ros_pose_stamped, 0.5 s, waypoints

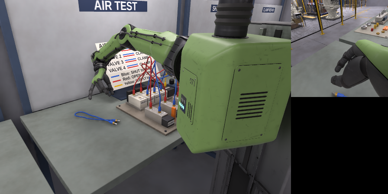R 287 -530 1002, -46 42 -78, 59 80 8, 0, tips 19 37 125, 21 63 125, 6 33 91, -18 144 97. Base. Camera 300 370 1361, -19 -90 -39, -98 20 0
pose: {position: {x: 0.2868, y: -0.5301, z: 1.0024}, orientation: {x: -0.284, y: -0.899, z: -0.140, w: 0.302}}
gripper: {position: 0.0000}
thumb: {thumb_x: 0.0193, thumb_y: 0.0371, thumb_z: 0.1251}
index: {index_x: 0.0209, index_y: 0.0633, index_z: 0.1254}
middle: {middle_x: 0.0055, middle_y: 0.0334, middle_z: 0.0915}
ring: {ring_x: -0.0176, ring_y: 0.1445, ring_z: 0.0974}
base: {forward: 0.0000, left: 0.0000, turn_left: 0.000}

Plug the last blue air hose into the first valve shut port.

pose: {position: {x: 0.3043, y: -0.5258, z: 0.9201}, orientation: {x: -0.402, y: -0.875, z: -0.095, w: 0.251}}
gripper: {position: 0.0002}
thumb: {thumb_x: 0.0191, thumb_y: 0.0376, thumb_z: 0.1250}
index: {index_x: 0.0208, index_y: 0.0637, index_z: 0.1255}
middle: {middle_x: 0.0056, middle_y: 0.0332, middle_z: 0.0913}
ring: {ring_x: -0.0173, ring_y: 0.1437, ring_z: 0.0979}
